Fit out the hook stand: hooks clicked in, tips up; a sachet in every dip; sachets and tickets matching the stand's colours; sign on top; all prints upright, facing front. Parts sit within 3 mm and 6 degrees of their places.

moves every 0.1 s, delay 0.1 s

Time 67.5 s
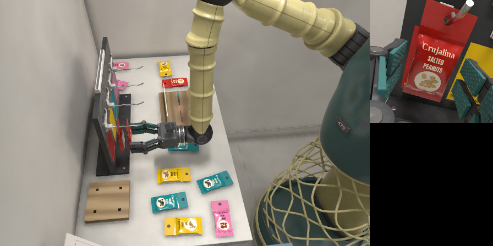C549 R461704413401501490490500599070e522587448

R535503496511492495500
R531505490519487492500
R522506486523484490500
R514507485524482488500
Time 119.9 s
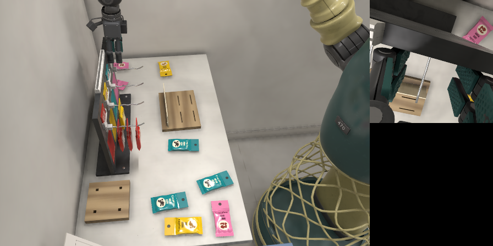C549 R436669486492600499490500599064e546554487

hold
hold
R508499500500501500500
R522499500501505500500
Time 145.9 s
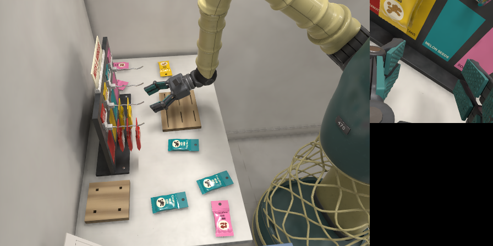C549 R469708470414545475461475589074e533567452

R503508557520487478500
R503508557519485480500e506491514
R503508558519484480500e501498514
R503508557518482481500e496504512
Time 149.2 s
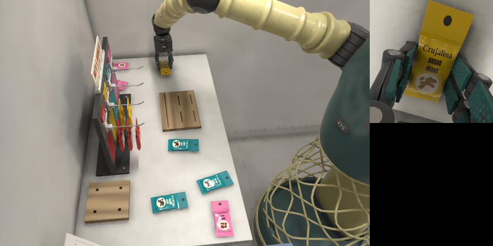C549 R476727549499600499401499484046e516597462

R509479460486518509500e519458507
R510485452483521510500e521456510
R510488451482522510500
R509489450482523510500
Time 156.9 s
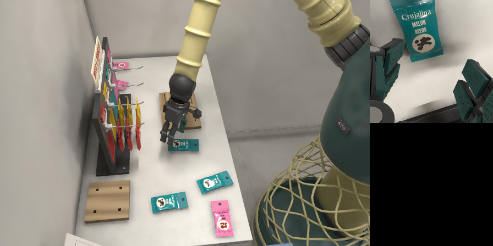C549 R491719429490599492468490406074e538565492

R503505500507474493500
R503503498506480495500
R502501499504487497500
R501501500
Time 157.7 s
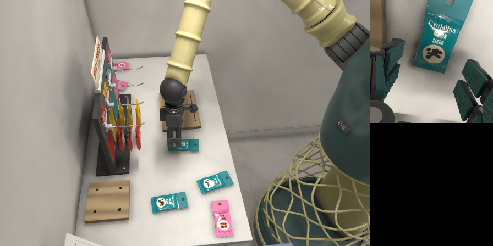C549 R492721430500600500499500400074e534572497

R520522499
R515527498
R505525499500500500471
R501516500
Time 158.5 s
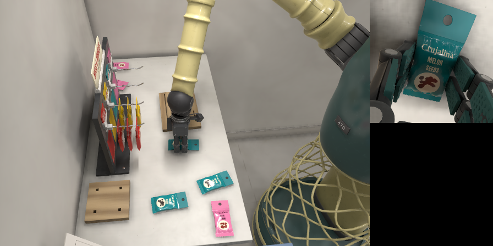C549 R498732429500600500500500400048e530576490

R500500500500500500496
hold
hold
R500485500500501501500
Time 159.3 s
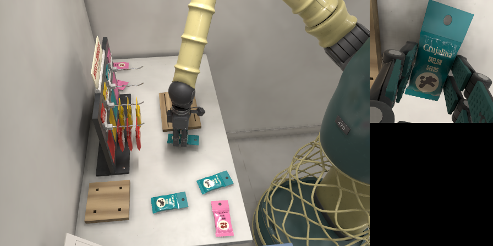C549 R497720433493600496480495402046e539565495

R496477518493529508500e529461480
R496478518494529509500e529460465
R496479518494529509500e529461449
R496480517494527508500e528466439
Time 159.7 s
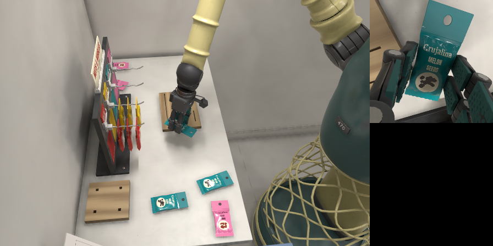C549 R495711440479597492445481418046e552548481

R497482515495524507500
R497482515495524507500
R495480517494527508500
R495480518493528509500e523492441
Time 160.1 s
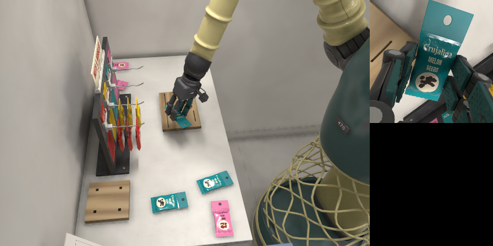C549 R493702449463593494419465452046e563538451

R494481518491528509500e519495456
R494483517489528509500e514498466
R494485515488527509500
R494487514487525510500
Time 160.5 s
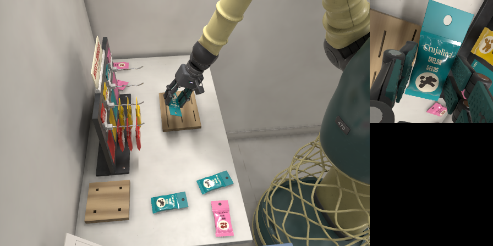C549 R490694456450586498414449496046e569537437

R492489514485524510500
R491492513483523511500
R491494511481521512500
R491497509479519513500
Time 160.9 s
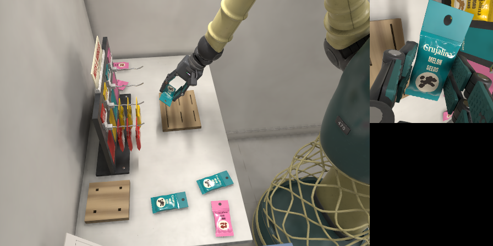C549 R487691461437578498426441533046e568538437

R490500507478517514500
R490503505477514514500
R489506503476512515500
R488508502475510517500
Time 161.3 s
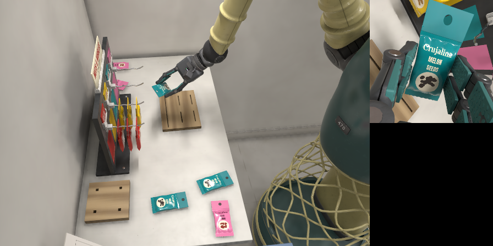C549 R483691464421561491451447569046e558542453

R488510500475508518500
R488511499475507518500
R489510500475507518500
R489510500475507518500
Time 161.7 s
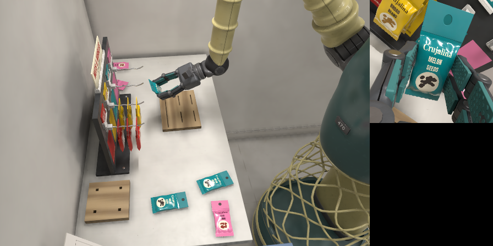C549 R477695464407534485473467591046e541558479

R489510500476507518500
R491509500479506516500
R493507499483504513500
R496503498489502508500
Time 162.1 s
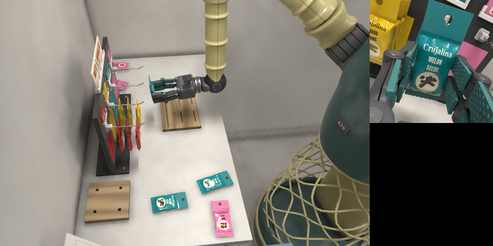C549 R472699465401504489489497599046e529579496

hold
hold
hold
R500500500500500501500
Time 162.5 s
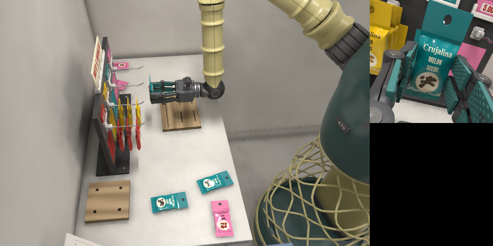C549 R472699465401501490490501599046e529582498

R497501500
R492502498501500500500
R488502497
R487502497
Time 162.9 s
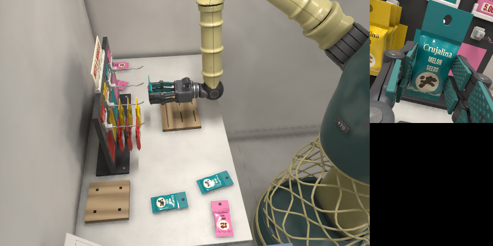C549 R469700464401501490490500599046e528583497

R487502498
R487504499
R487506498
R485506498
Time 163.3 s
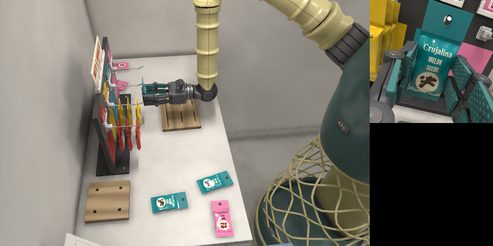C549 R463702463401501490490500599046e526584496

R484503498
R484498498
R484497498
R484500498
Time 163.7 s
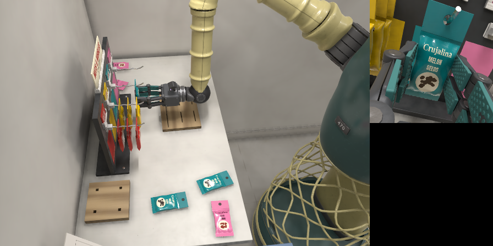C549 R456702463400500490490500600046e525585494

R484501498
R483498498
R484498498
R485500497
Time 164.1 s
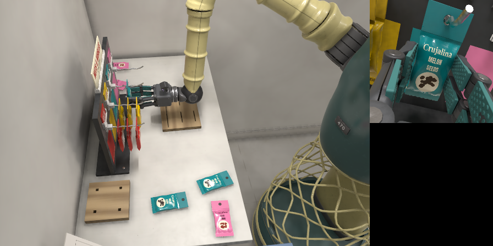C549 R448702462401500490490500599046e525586493

R488503498
R494504499
hold
R501500500
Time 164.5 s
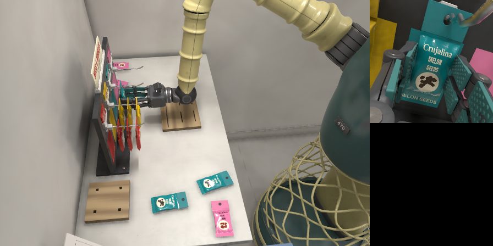C549 R445704462401501490490500599046e524588492

hold
hold
R500500500500500499524
hold
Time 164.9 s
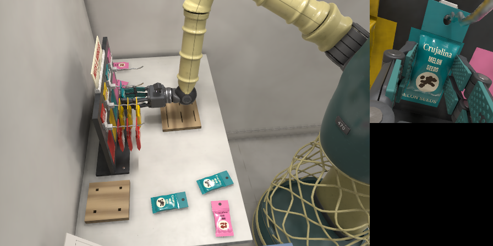C549 R445704462401501490490500599060e524587492

hold
hold
R503500499
R516500501
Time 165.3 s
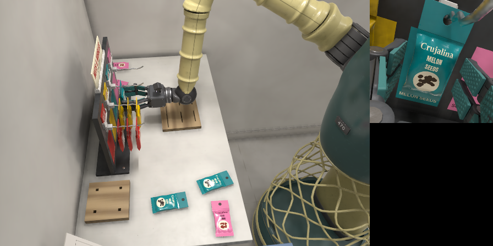C549 R446704462401502490490500599070e524587492

R532499502499500500504
R547499502497502498500e506496514
R553501498494504496500
R543502490486508491500
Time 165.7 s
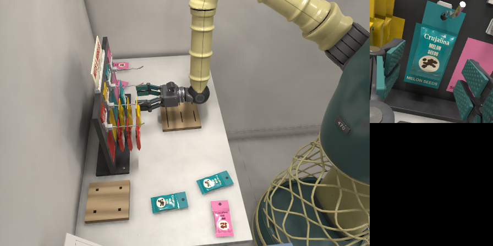C549 R466704462400506494495508600074e526585497

R529504481479512486500
R521505477477514484500
R519504476477515483500
R518504476476514483500
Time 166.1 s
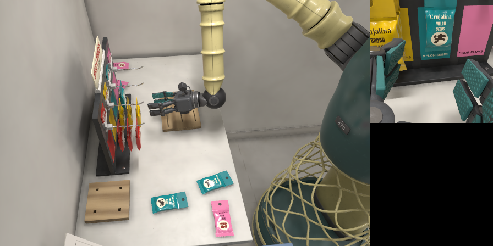C549 R475706452405531509522539589074e529585506

R519505475476514484500
R518505476477514484500
R518505475477515484500e504508519
R519505474477516484500
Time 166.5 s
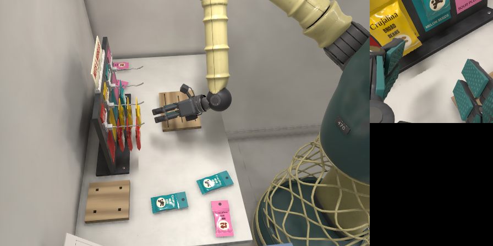C549 R483709441419556515552558563074e531587514

R520505473477517485500
R520505473478518486500
R520506472479520486500
R520507471481521487500
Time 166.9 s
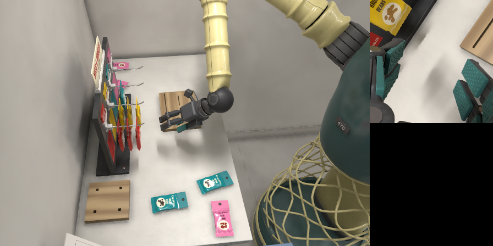C549 R491711431435574514575560529074e530592516

R519506470482523487500
R520507470483524488500
R520507469484525489500
R520507469486526489500
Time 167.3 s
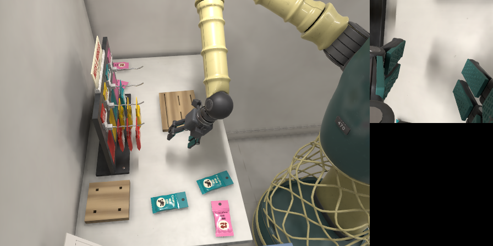C549 R500714417454588513587547485074e525597511

R520507468487527489500e487517484
R520508468488528489500
R519508469489529489500
R519508468490529489500
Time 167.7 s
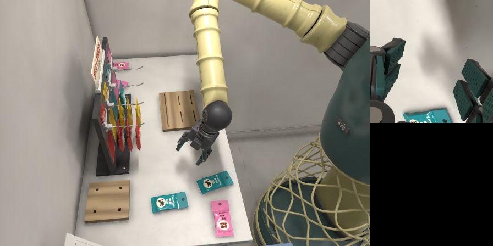C549 R510717402478597511574524437074e520604503

R520508468491528490500
R519508469491528490500
R518507470491527490500
R515506476492522492500
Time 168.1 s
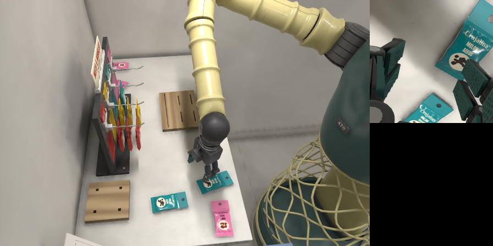C549 R519720388496600504544505410074e516610495

R510505483494515494500
R505503491497508497500e497510501
Re499505502
hold
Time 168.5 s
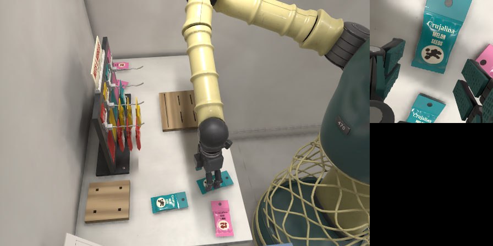C549 R521721385500600500535500406074e514613495

hold
R510511503
R518523506500499500500
R514528505
